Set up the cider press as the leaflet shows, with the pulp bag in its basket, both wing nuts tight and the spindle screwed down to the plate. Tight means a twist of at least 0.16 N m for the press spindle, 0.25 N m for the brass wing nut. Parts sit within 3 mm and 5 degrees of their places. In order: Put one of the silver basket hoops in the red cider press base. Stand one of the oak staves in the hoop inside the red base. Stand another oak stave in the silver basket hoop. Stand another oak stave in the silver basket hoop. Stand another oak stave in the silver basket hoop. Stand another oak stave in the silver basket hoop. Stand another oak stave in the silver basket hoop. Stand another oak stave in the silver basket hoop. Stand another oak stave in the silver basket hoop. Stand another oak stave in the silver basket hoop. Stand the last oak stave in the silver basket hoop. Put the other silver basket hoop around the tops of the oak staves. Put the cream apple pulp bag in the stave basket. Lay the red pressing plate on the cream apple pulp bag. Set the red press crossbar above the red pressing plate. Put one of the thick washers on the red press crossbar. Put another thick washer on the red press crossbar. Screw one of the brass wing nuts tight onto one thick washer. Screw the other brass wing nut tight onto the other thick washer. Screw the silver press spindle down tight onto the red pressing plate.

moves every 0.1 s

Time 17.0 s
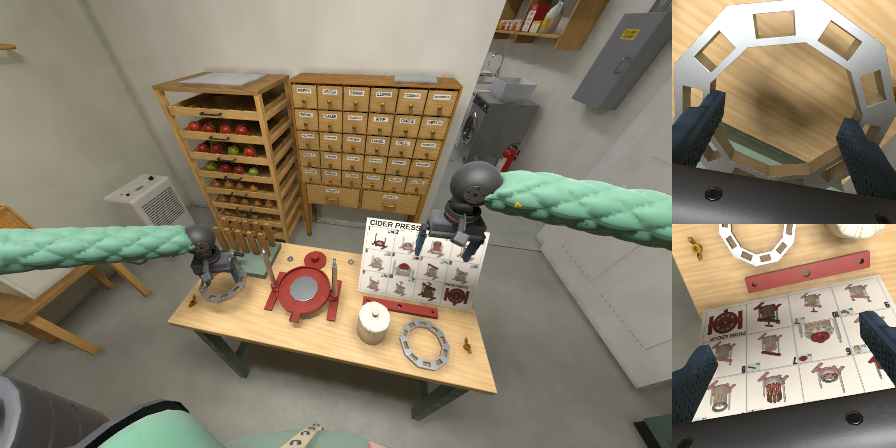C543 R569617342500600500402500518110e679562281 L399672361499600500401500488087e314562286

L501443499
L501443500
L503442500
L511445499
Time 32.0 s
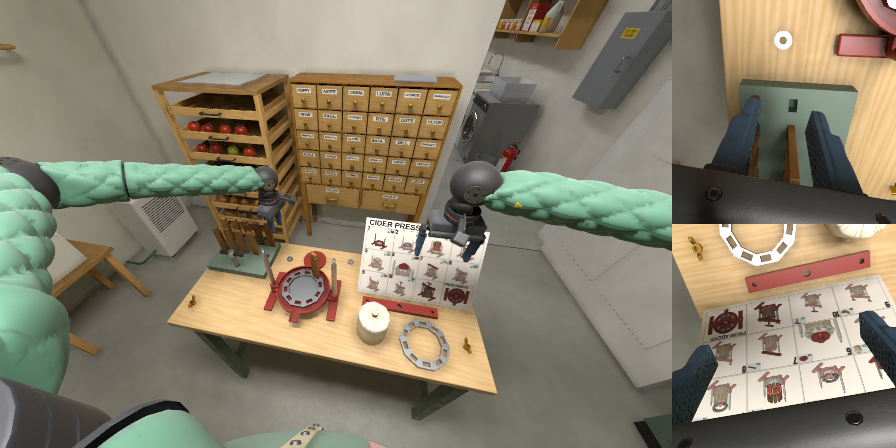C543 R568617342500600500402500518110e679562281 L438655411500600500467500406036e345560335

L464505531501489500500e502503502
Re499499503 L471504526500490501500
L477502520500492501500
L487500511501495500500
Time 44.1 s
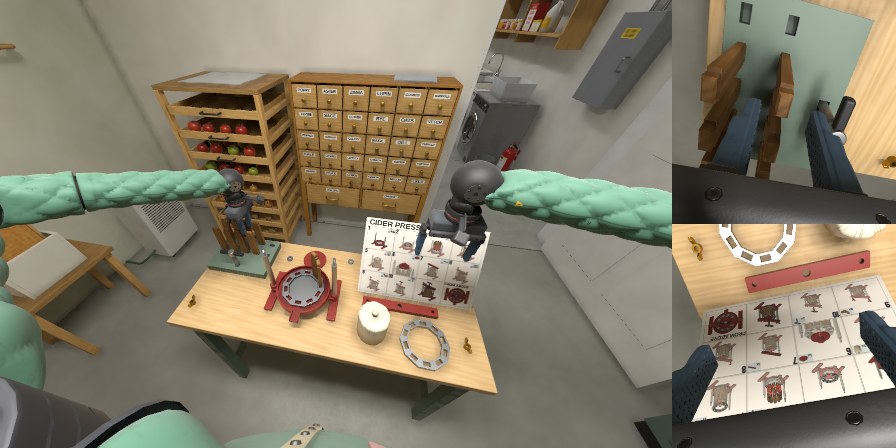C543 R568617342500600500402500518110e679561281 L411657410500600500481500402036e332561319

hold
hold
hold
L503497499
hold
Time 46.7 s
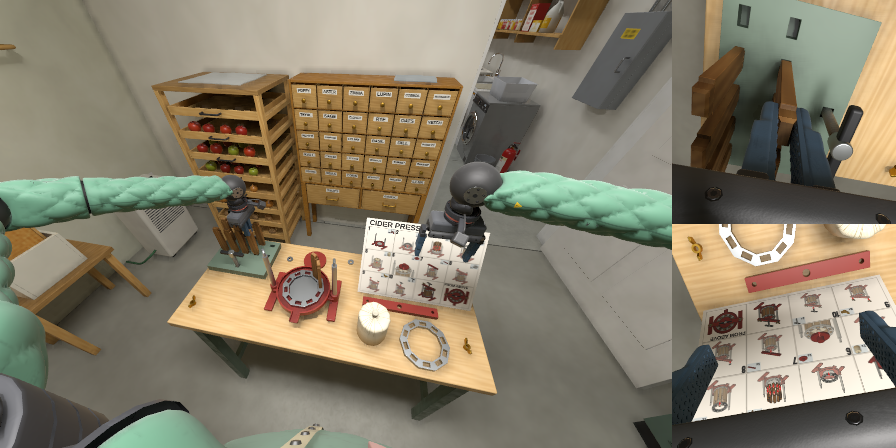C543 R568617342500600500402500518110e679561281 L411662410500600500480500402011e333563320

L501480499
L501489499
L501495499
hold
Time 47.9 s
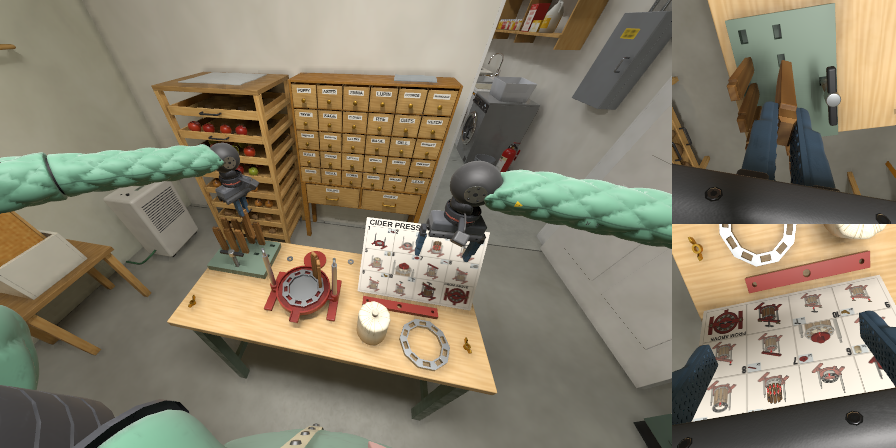C543 R568617342500600500402500518110e679561281 L415634407500600501446501416011e329554316

L517474487499519500500
L520479484500519500500
L523482482500519500500
L526486480500519500500
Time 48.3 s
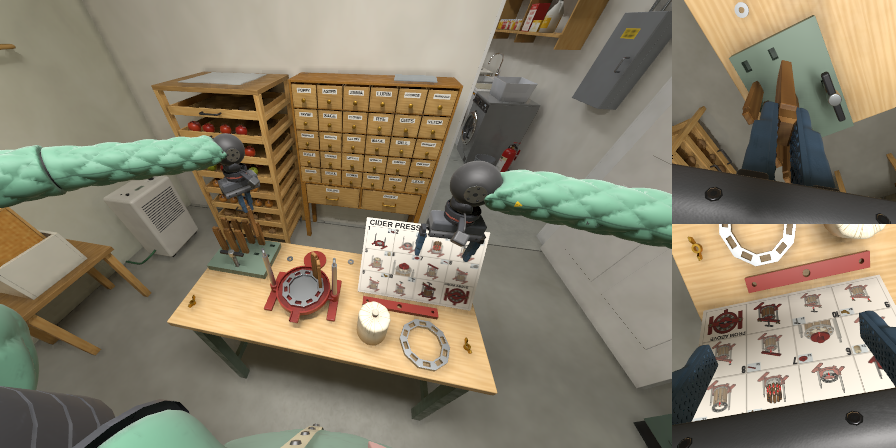C543 R568617342500600500402500518110e679561281 L424625400500600500422500437011e330552316

L527491479500519500500e510495513
L530496476500519500500
L532498475500518500500
L534503473500518500500
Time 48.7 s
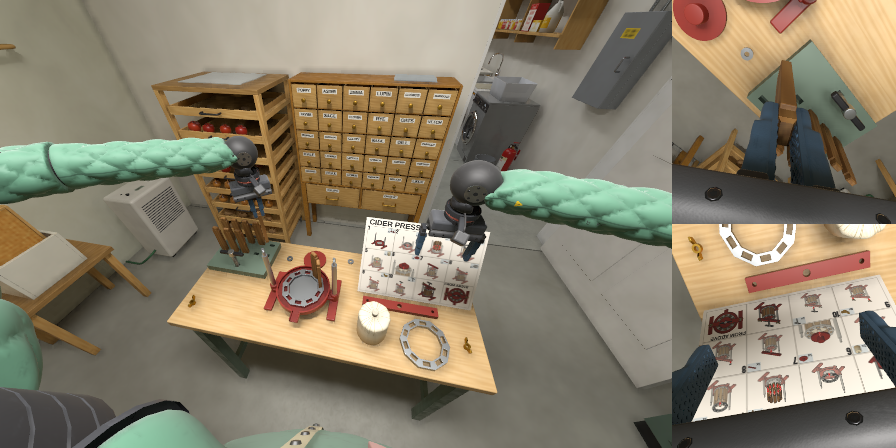C543 R568617342500600500402500518110e679561281 L437623390500600501408500461011e332550320

L536507472500519500500
L538510470500519500500e519502523
L540512469500519500500e521501525
L541514469499519500500e523505527
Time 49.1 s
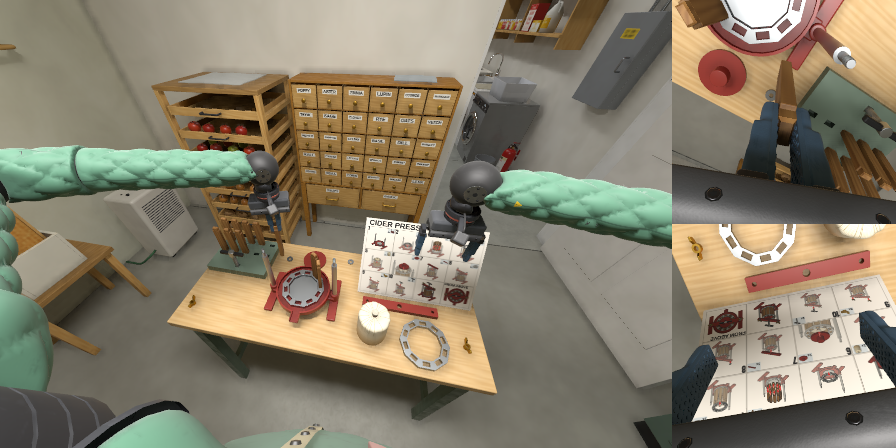C543 R568617342500600500402500518110e679561281 L453629378500600501401500489011e338551327

L540516469499519500500e526508528
L539516469500519500500e527507528
L537516470500519500500e527508527
L537517471500519499500e531510528
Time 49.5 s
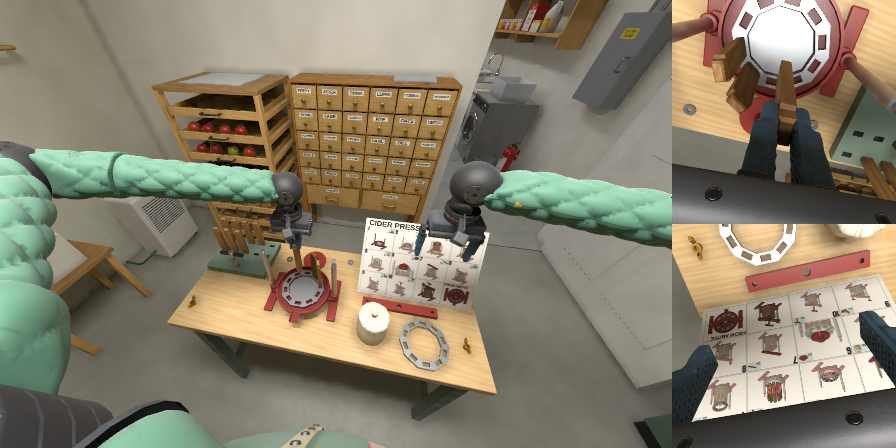C543 R568617342500600500402500518110e678560281 L470637365500600500402499518011e348554338

L535520473500518499500e531510527
L531521475500519500500
L526525478500518500500
L516523487500512499500
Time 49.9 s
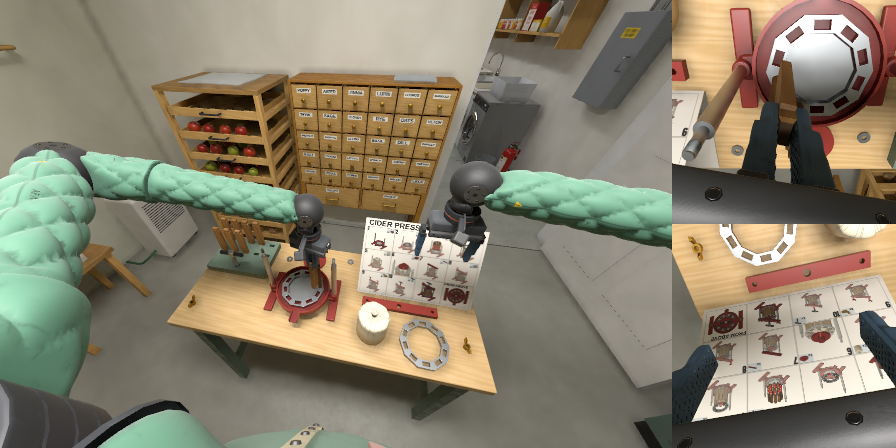C543 R568617342500600500402500518110e678561281 L481646357500600500409500540011e359558347

L507522493500508500500
L501513497
hold
hold
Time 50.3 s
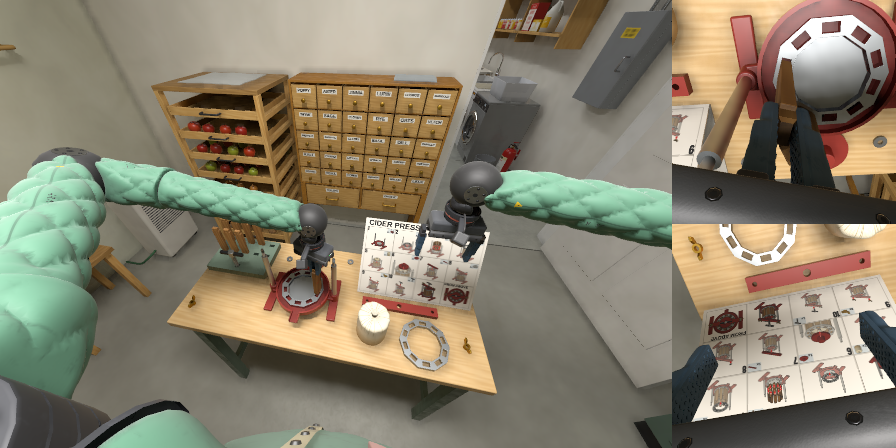C543 R568617342500600500402500518110e678561281 L483652355500600500412500547011e362562349

hold
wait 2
L499499499
L498499500
hold
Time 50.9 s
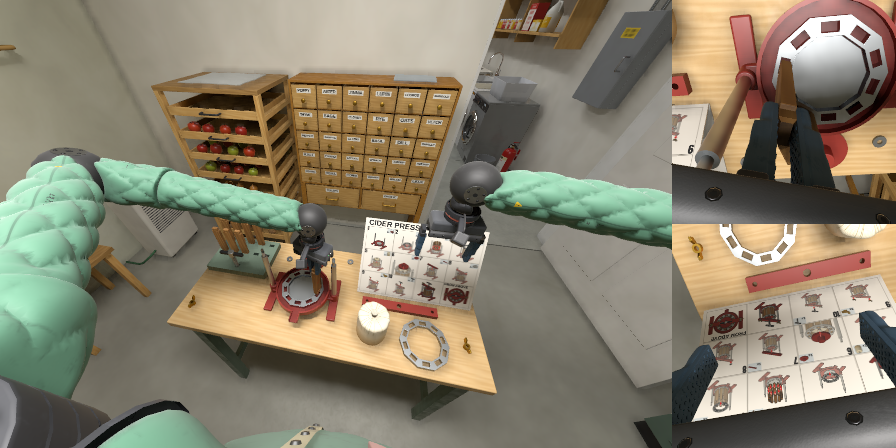C543 R568617342500600500402500518110e678561281 L483652355500600500412500547011e362562349

hold
hold
L499503498
L499506498
L500508499
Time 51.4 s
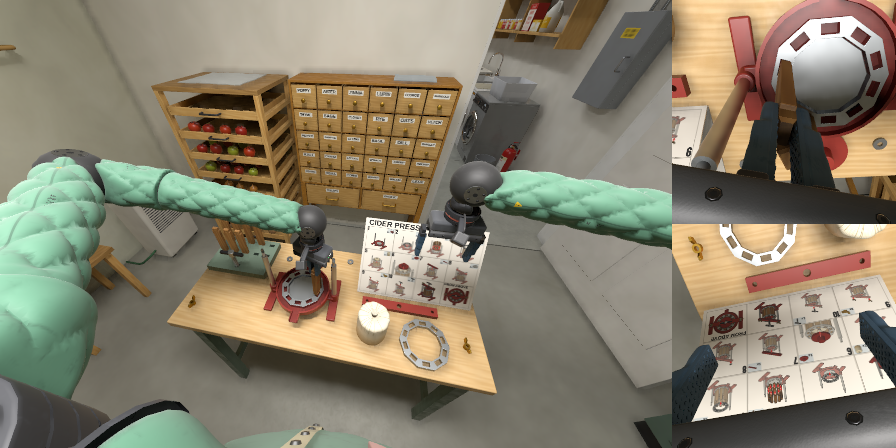C543 R568617342500600500402500518110e678561281 L482654355500600500412500547011e362563349

L500508499
L499509499
L499508499
L499505498
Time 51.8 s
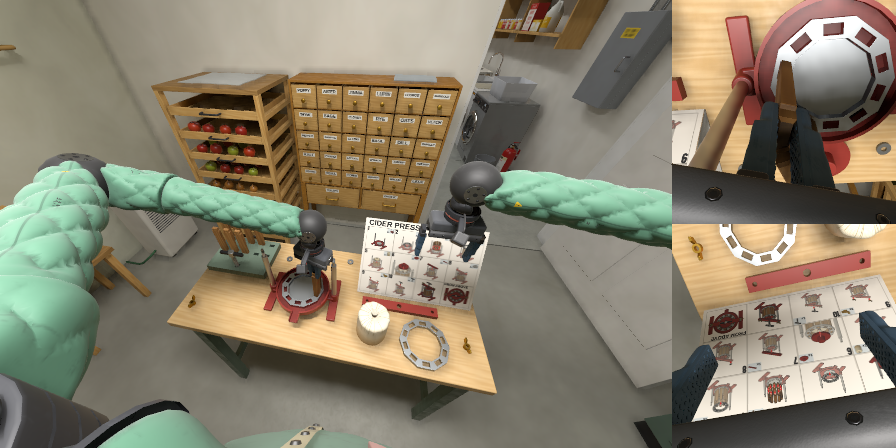C543 R568617342500600500402500518110e678561281 L482658355500600500412500547011e362565349

hold
hold
L500500499
L500500499500500500521
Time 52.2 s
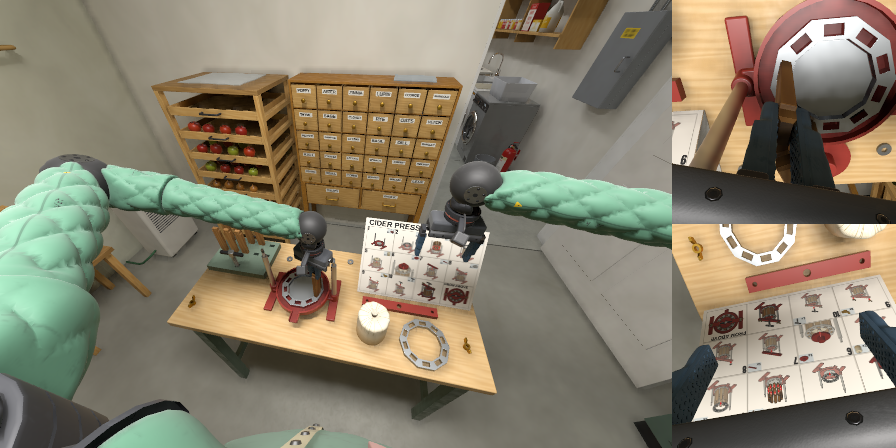C543 R568617342500600500402500518110e678561281 L482658355500600501412499547011e362566349

hold
hold
hold
L499496499e502496502
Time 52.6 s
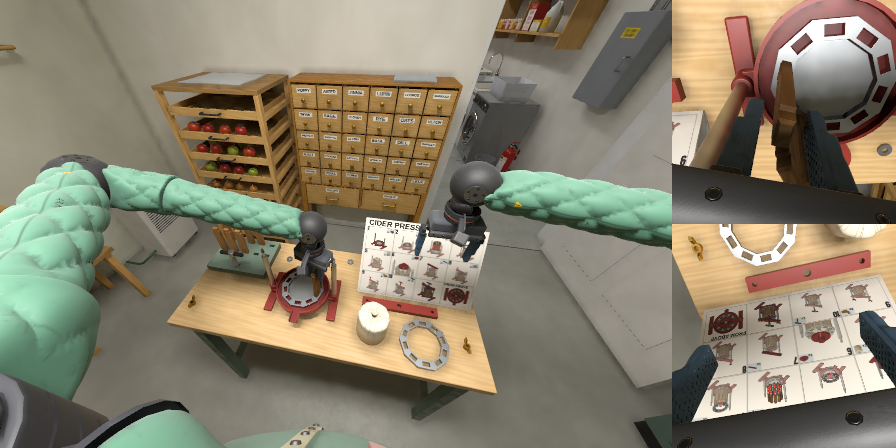C543 R568617342500600500402500518110e678561281 L483658355500600501412500547032e362566349

L499483499e499489501
L499469500500498500500e496487499
L494463504500491500500e491485495
L488463511500485500500e488484492
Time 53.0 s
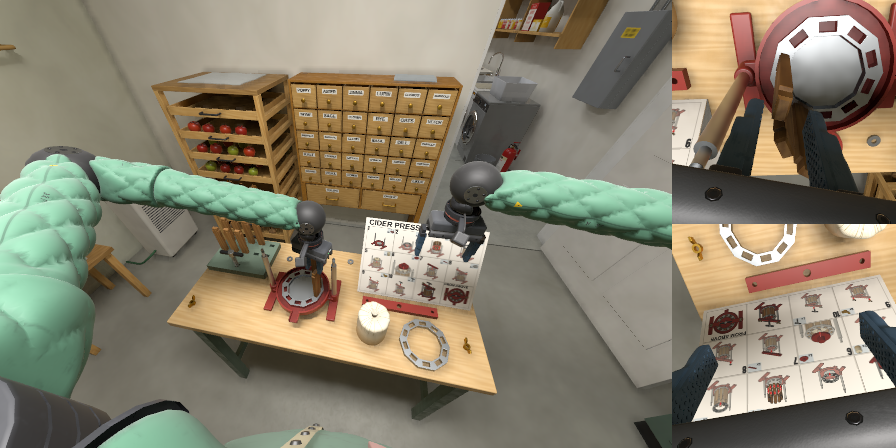C543 R568617342500600500402500518110e678561281 L481648356500600501409500542032e360560347

L481469517500482500500e483486488
L476475522500481500500e481492486
L472478527500481500500e481492484
L470483529500482500504e483494485
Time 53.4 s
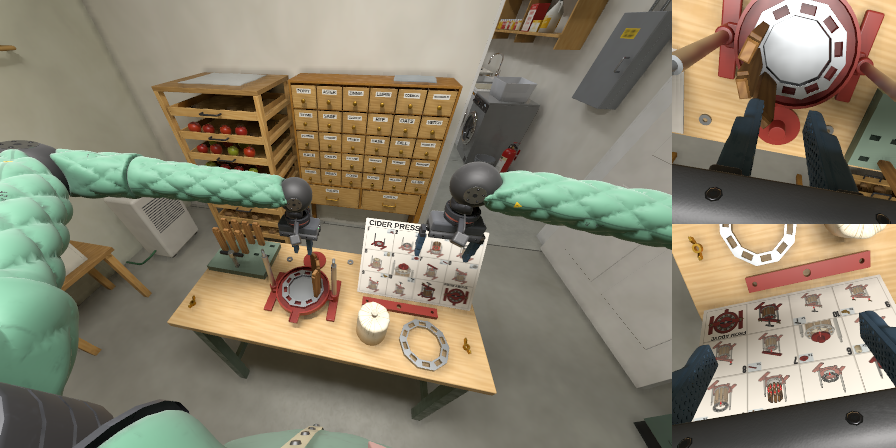C543 R568617342500600500402500518110e678561281 L472637366500600501401500515032e351555341

L469484530500482500500e483494485
Re498503503 L467485532500481500500
L466488532500482500497
L465488534500482500500
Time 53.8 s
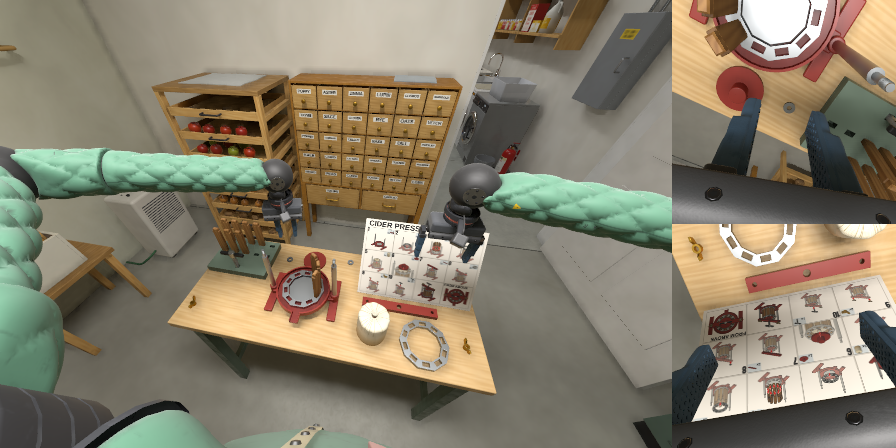C543 R568618342500600500402500518110e679562281 L459632379500600500401500488036e343553333

L465488535500481500500
L465490534500481501500
Re498503503 L465492534501482501500e496497495
L466494534501482500500e498496497
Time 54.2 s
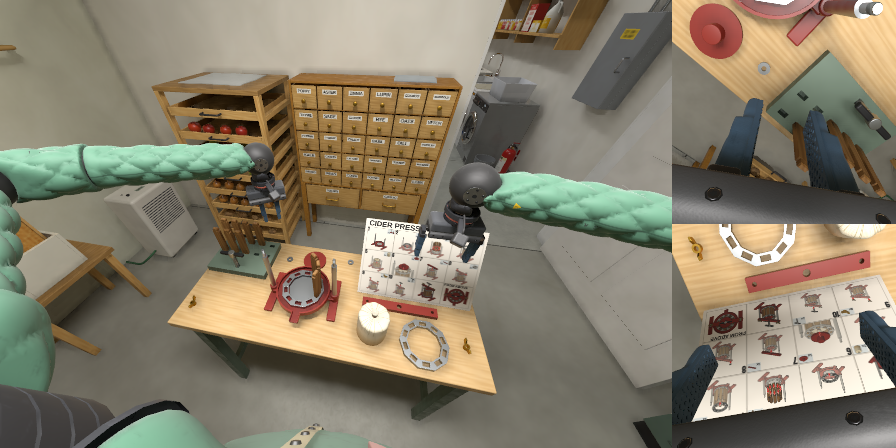C543 R568618342500600500402500518110e679562281 L443628395500600500408500461033e338552327

Re499500503 L468496531501482500500
L470498529500482500504
L472501527500482500500
L473506526500481501500
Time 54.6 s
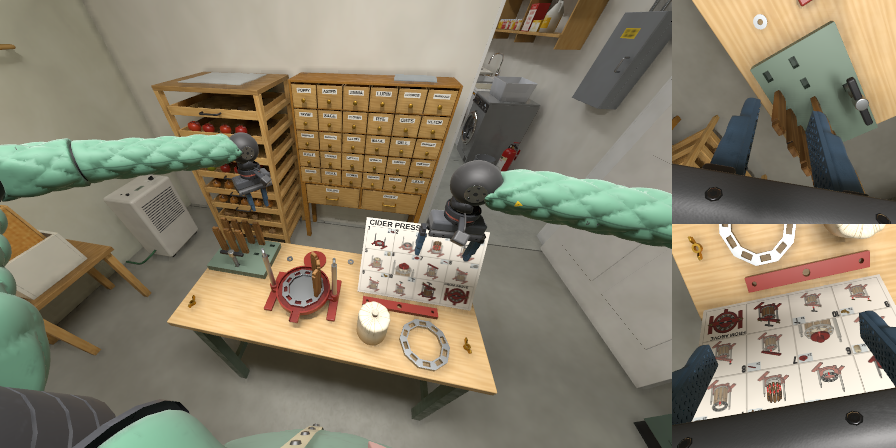C543 R568617342500600500402500518110e679561281 L430627408501600500422500438037e336551325

L476509524501481501500
L478512521501482500500
L481516518501482500500
L483519517501482500500
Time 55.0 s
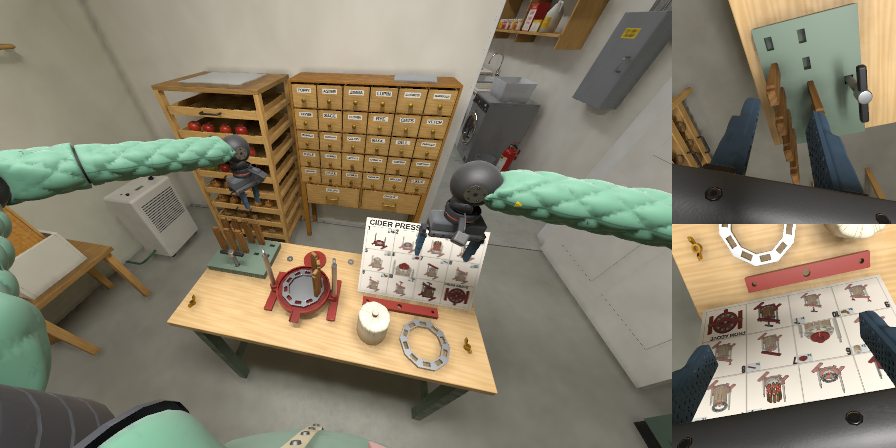C543 R568617342500600500402500518110e679561281 L421632417500600500439500421037e336554325

L486524514500482501503
L488529512500481501500e512509514
L492534508501482500500e512511514
L495535505501484500496e511513512
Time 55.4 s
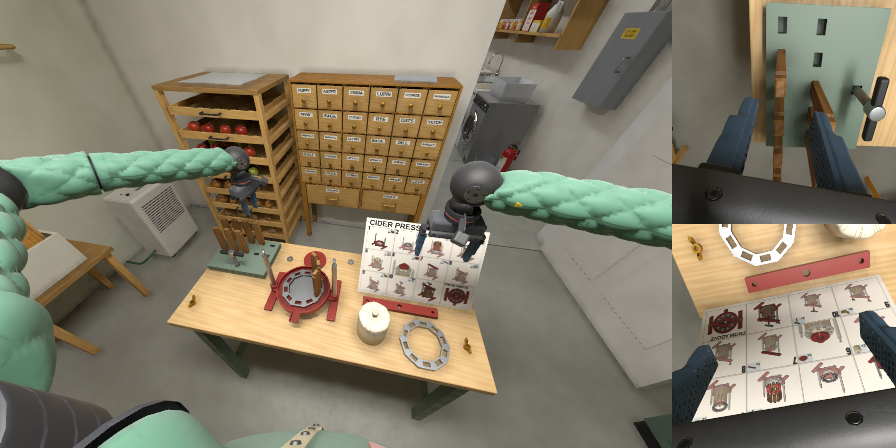C543 R568617342500600500402500518110e679561281 L415644424500600500463500407040e338557327

L497532502501486500500
L499522500501490500500
L500512498500495500500
L501502498
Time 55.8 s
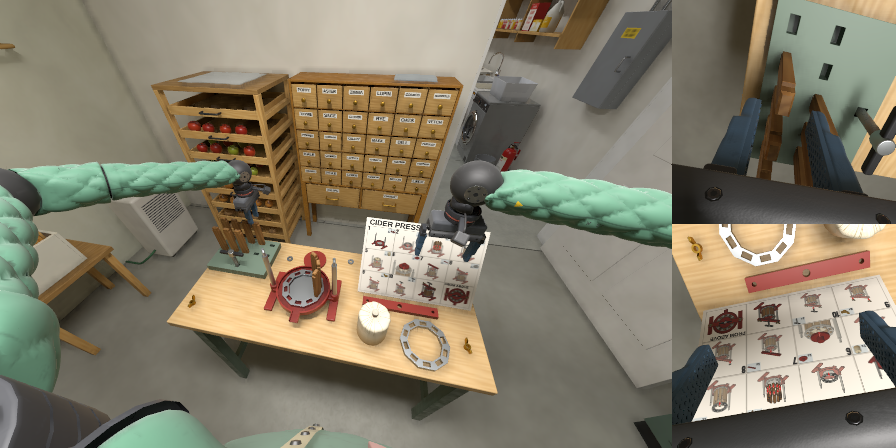C543 R568617341500600500402500518110e679561281 L414657425500600500481500402036e340561328

hold
hold
hold
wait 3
L502498498
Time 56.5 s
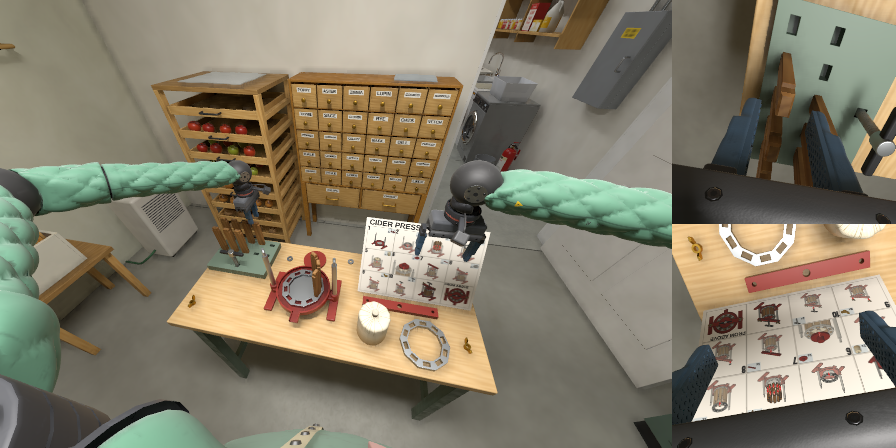C543 R568617342500600500402500518110e679561281 L414657425500600500481500402036e340561329

hold
hold
hold
L501505499
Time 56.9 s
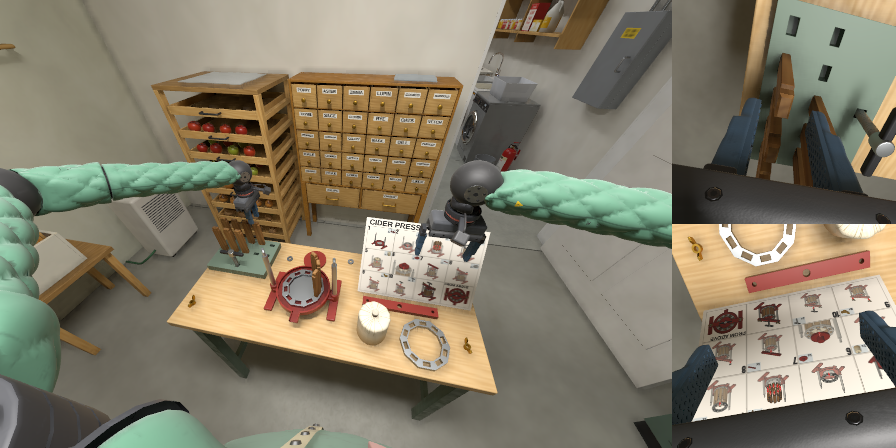C543 R568617342500600500402500518110e679561281 L414657425500600500481500402036e340561329

L501512499
L501513498
L501512498
L501511499
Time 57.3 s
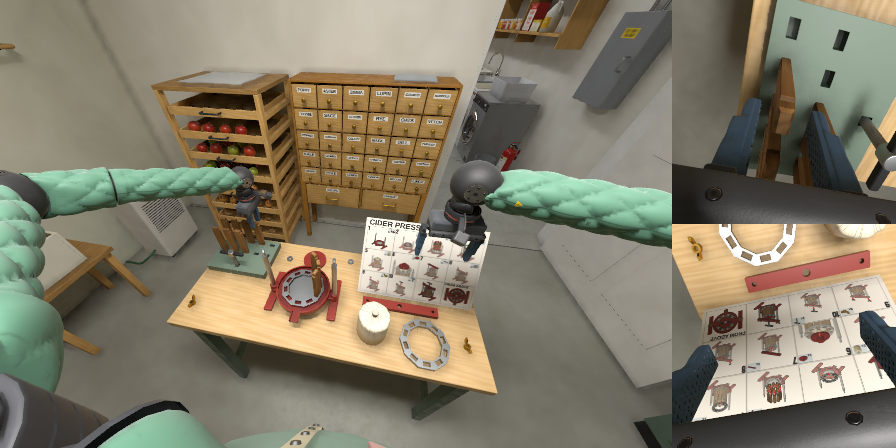C543 R568617342500600500402500518110e679561281 L414663425500600500481500402036e341564330

L501509499
L500504498
hold
hold
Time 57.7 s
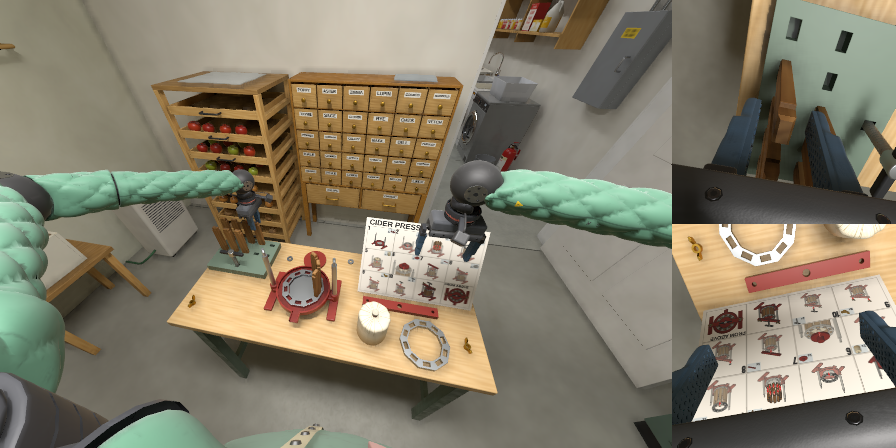C543 R568617341500600500402500518110e679561281 L414666425500600500481500402036e341565330

L501498499500500500464
hold
hold
hold
hold
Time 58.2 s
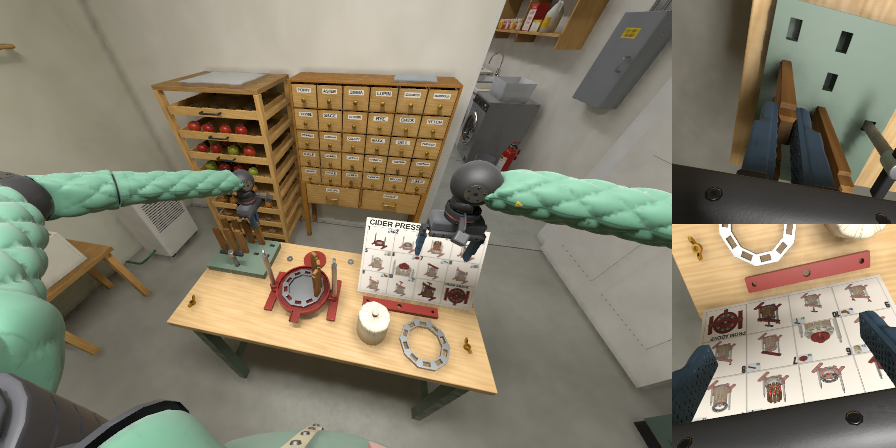C543 R568617342500600500402500518110e679561281 L414666425500600500481500402011e341565330

hold
L501497498
L501488498e506496507
L501479499
L500477499
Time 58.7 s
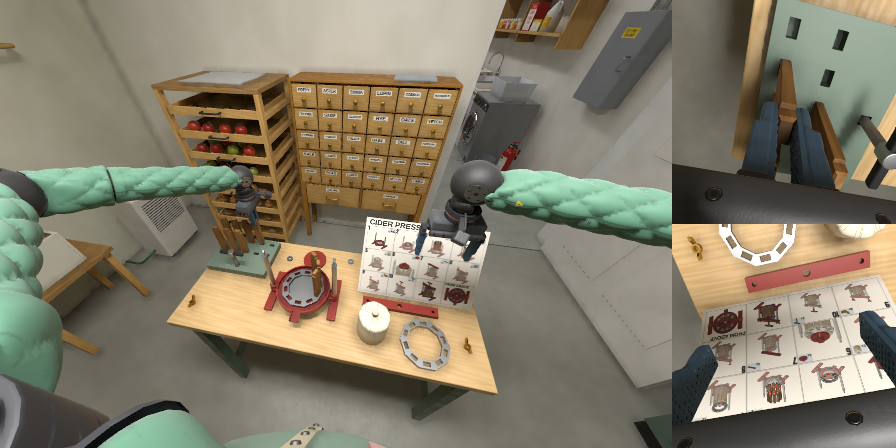C543 R568616341500600500402500518110e679561281 L414661424500600500481500402011e341563329

L501480499
L501487499
hold
hold
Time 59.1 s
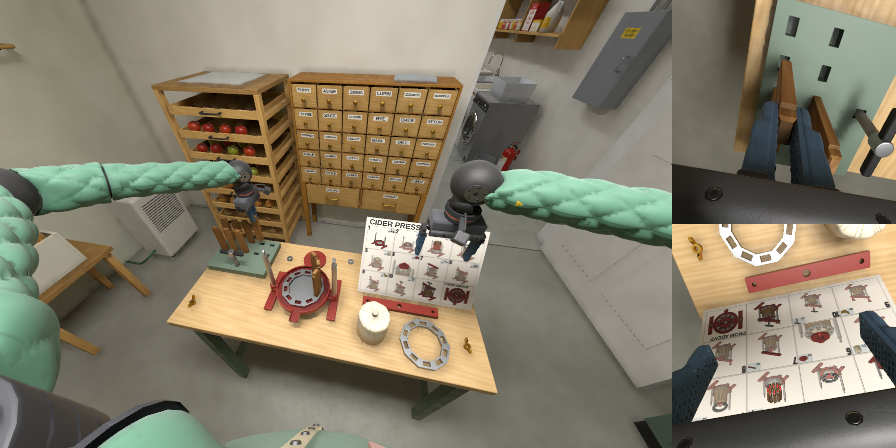C543 R568616342500600500402500518110e679561281 L414657425500600500481500402011e340561329

hold
L501482498501506500500
L502464497501512500500
L503454496500516500500e502485503
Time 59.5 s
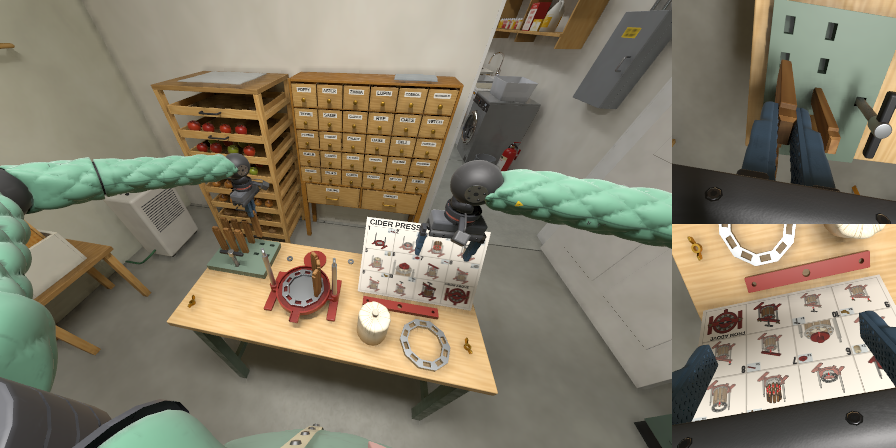C543 R568617341500600500402500518110e679561280 L414648424500600501470501405011e338559327

L504452494499518501500
L506452492500519501500
L508458490500518500500
L510459488500518500500
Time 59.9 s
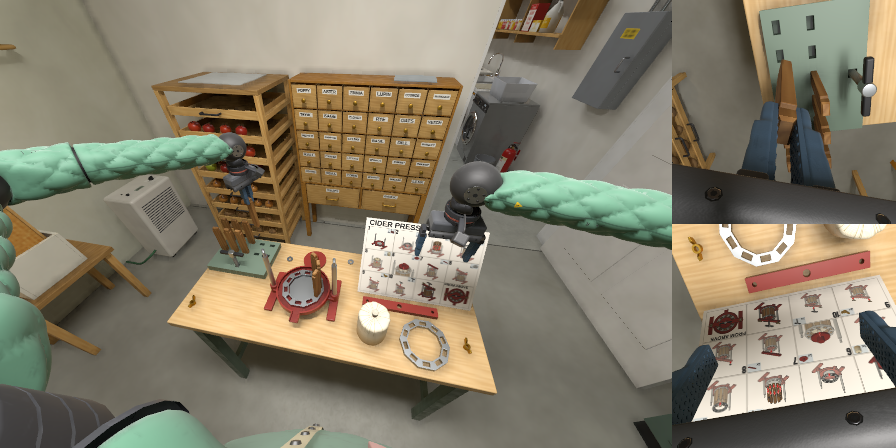C543 R568617342500600500402500518110e679561281 L417630421500600501445501417011e336554325

L511461486500518500500e503488503
L513465483499518500500
L516467480499519500500
L518470478500519500500
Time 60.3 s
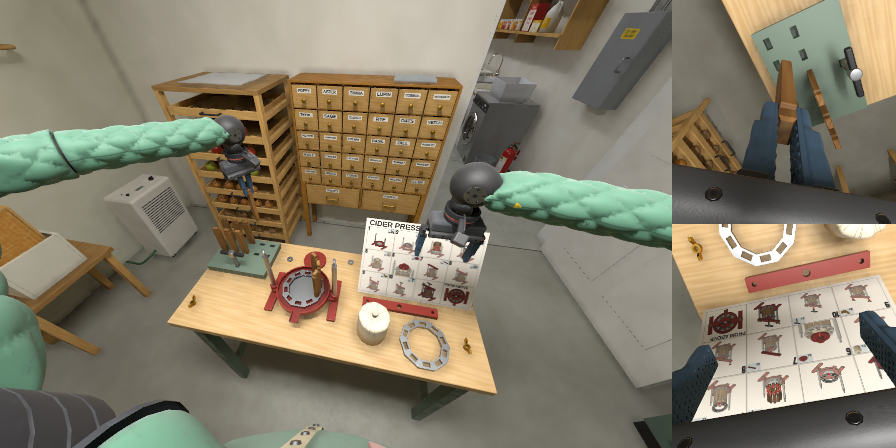C543 R568617342500600500402500518110e679561281 L423616414500600500423500436011e335549322

L520472476500518500500
L521476473500518500500
L523478471500518500500e505492505
L525481469499518500500e506492506
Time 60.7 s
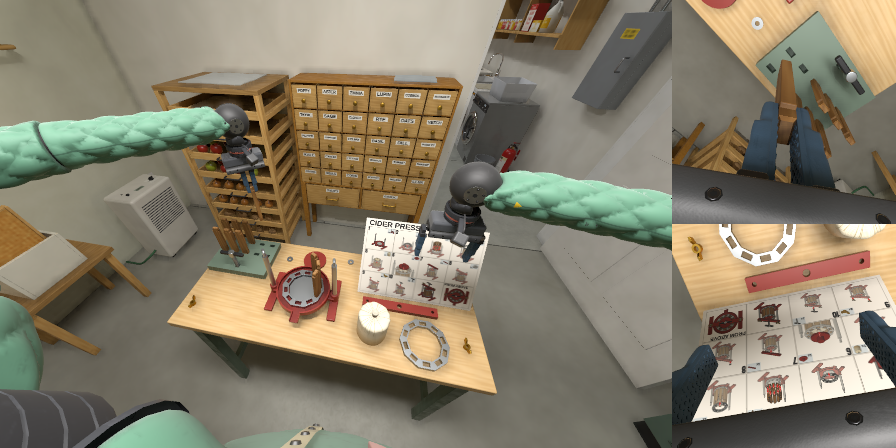C543 R568617342500600500402500518110e679561281 L432606403500600501409500458011e334546321

L527484467499519500500e506494507
L530487463500519500500
L531489462500518500500
L532493460499518500500
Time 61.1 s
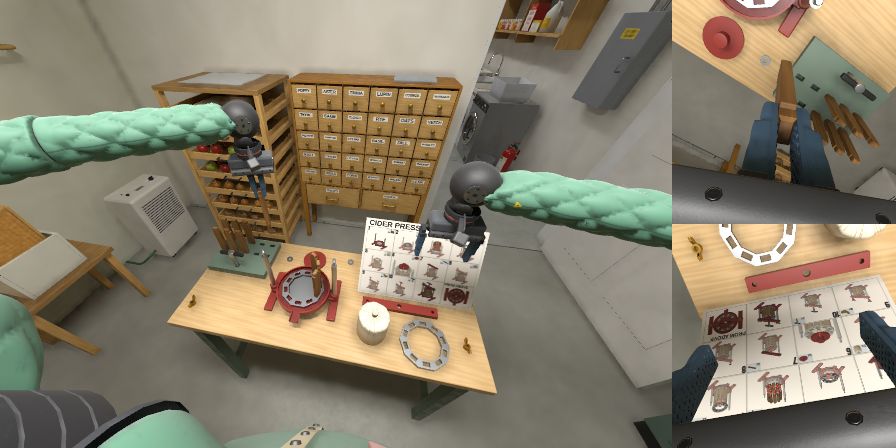C543 R568617342500600500402500518110e679561281 L444601388500600501401500485011e334544322

L532495460499519500500
L532499461500519500500e513497515
L530502463500518500500e513497515
L526505467500518500500e513500515
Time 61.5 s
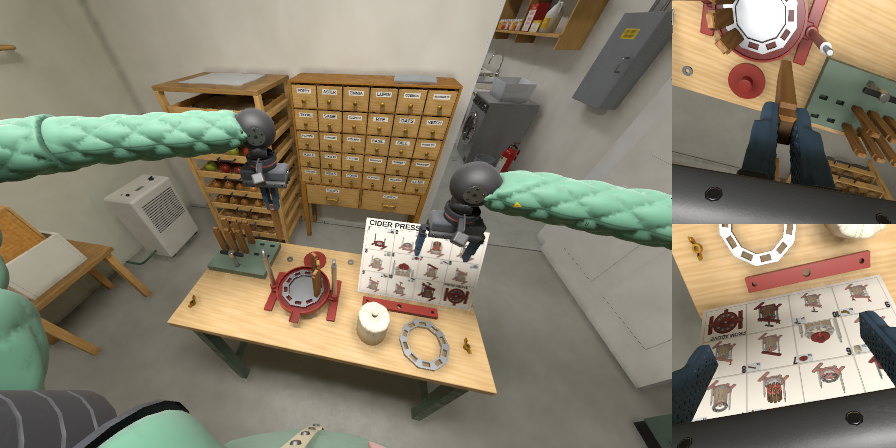C543 R568617342500600500402500518110e679561281 L456602372500600501401500513011e338543326

L525509468499519500500e513503516
L523512471499518500500e515503517
L521515473500518500500
L518518476500518499500
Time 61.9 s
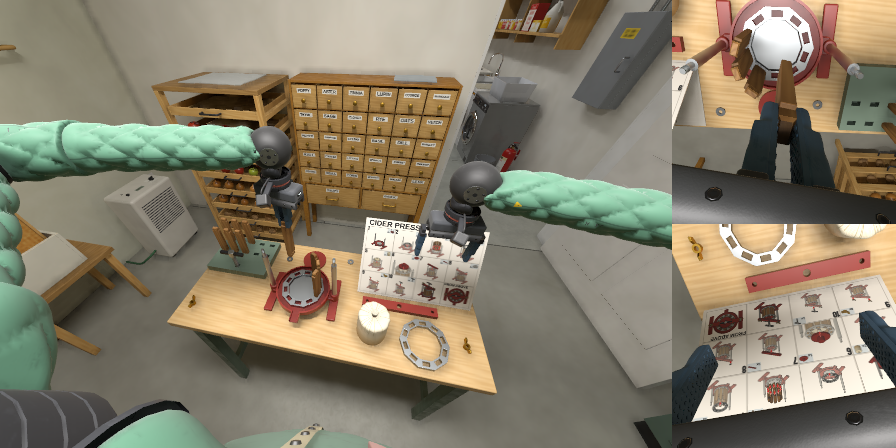C543 R568617342500600500402500518110e678561281 L466608360500600501408500539011e342544332

L517522478500519499500
L515526480500519500500
L513529482500519500500
L511531485500518500500e515512514
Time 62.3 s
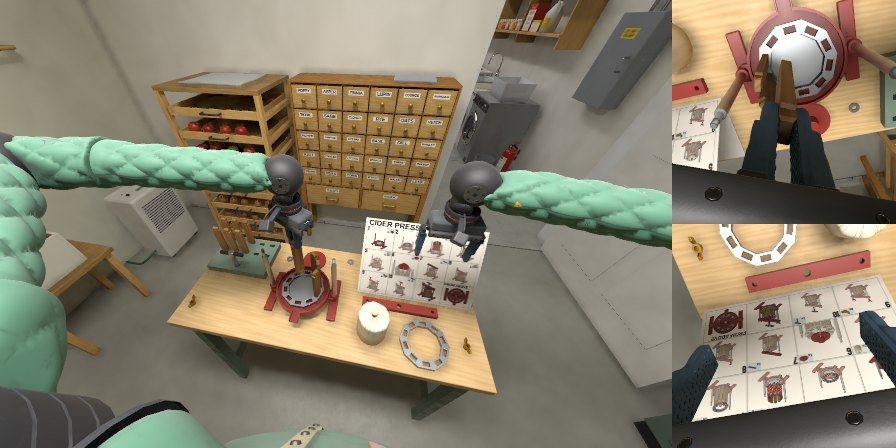C543 R568617342500600500402500518110e678561281 L471618353500600500421500561011e347549337

L509534487500518500500
L508538489500518500500
L505541492500518500500
L503542495500518500500e511520509
